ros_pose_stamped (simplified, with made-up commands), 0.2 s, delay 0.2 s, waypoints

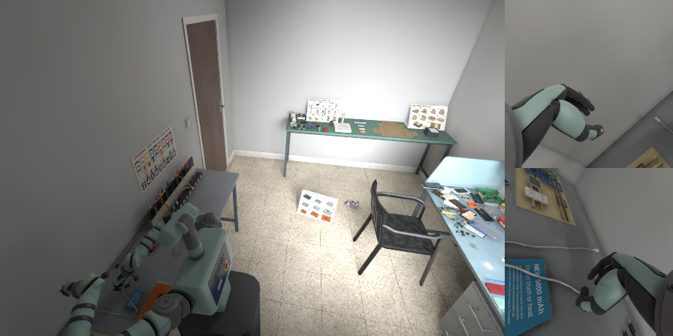R 521 30 834, 0 0 -100, 80 60 0, 8, tips 14 25 90, 15 54 91, 5 37 63. L 501 237 1145, 34 -1 -94, -94 0 -34, 28, tips 12 -18 104, 17 -59 105, 4 -60 105. Base. Camera -351 636 2147, 18 -81 -55, -98 -21 -1
right_pose: {position: {x: 0.5211, y: 0.0304, z: 0.8342}, orientation: {x: 0.445, y: 0.895, z: 0.000, w: 0.001}}
right_gripper: {position: 0.0079}
right_thumb: {thumb_x: 0.0144, thumb_y: 0.0246, thumb_z: 0.0905}
right_index: {index_x: 0.0148, index_y: 0.0538, index_z: 0.0915}
right_middle: {middle_x: 0.0052, middle_y: 0.0366, middle_z: 0.0626}
left_pose: {position: {x: 0.5011, y: 0.2370, z: 1.1453}, orientation: {x: -0.694, y: 0.699, z: -0.126, w: 0.120}}
left_gripper: {position: 0.0284}
left_thumb: {thumb_x: 0.0120, thumb_y: -0.0185, thumb_z: 0.1042}
left_index: {index_x: 0.0172, index_y: -0.0594, index_z: 0.1050}
left_middle: {middle_x: 0.0036, middle_y: -0.0597, middle_z: 0.1051}
base: {forward: 0.0000, left: 0.0000, turn_left: 0.000}

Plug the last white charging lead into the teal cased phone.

right_pose: {position: {x: 0.5229, y: 0.0342, z: 0.8221}, orientation: {x: 0.444, y: 0.896, z: 0.002, w: 0.003}}
right_gripper: {position: 0.0081}
right_thumb: {thumb_x: 0.0143, thumb_y: 0.0244, thumb_z: 0.0905}
right_middle: {middle_x: 0.0054, middle_y: 0.0367, middle_z: 0.0627}
left_pose: {position: {x: 0.5009, y: 0.2364, z: 1.1454}, orientation: {x: -0.697, y: 0.696, z: -0.121, w: 0.121}}
left_gripper: {position: 0.0286}
left_thumb: {thumb_x: 0.0122, thumb_y: -0.0185, thumb_z: 0.1042}
left_middle: {middle_x: 0.0029, middle_y: -0.0602, middle_z: 0.1050}
base: {forward: 0.0000, left: 0.0005, turn_left: 0.000}
